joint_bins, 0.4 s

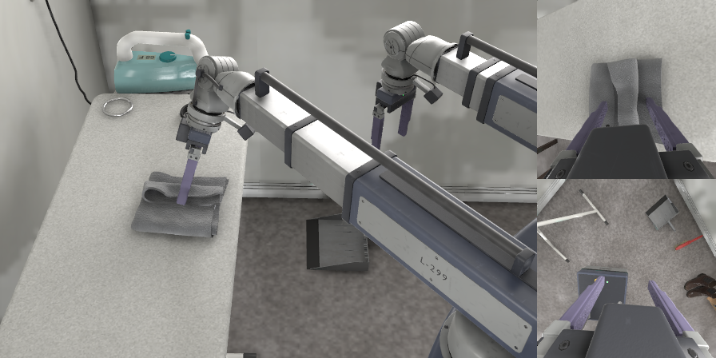R joints 4 18 51 0 -90 -4, 518 -203 897, 0 0 -100, 0 -100 0, 80. L joints -4 118 109 -24 -91 48, 679 220 917, 1 40 -91, 70 -66 -28, 70. Torso joints 646. Camera -88 698 1760, 54 -49 -68, -68 -73 -1

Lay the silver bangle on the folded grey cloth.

128 128 128 128 128 128 255 134 107 107 143 174 129 224 128
